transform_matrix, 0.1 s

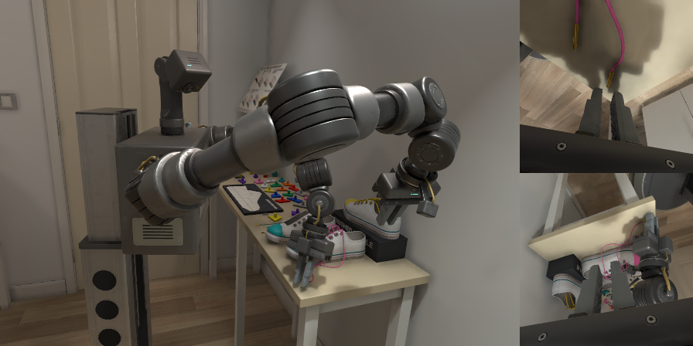R 553 -259 245, -7 49 -87, -99 -15 0, 12. L 402 -150 25, -24 -24 -94, 71 -70 0, 12. Base. Camera 228 -906 507, 7 97 -25, 100 -6 4
right matrix: 0.125 -0.989 -0.074 0.553 -0.857 -0.145 0.495 -0.259 -0.500 0.001 -0.866 0.245; gripper: 0.012
left matrix: 0.660 0.713 -0.237 0.402 0.672 -0.701 -0.238 -0.150 -0.335 -0.002 -0.942 0.025; gripper: 0.012
base: 0.000 0.000 0.000

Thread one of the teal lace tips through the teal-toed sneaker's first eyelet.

right matrix: 0.125 -0.989 -0.073 0.553 -0.857 -0.145 0.494 -0.259 -0.500 0.001 -0.866 0.245
left matrix: 0.608 0.766 -0.209 0.404 0.730 -0.643 -0.232 -0.141 -0.312 -0.012 -0.950 0.068
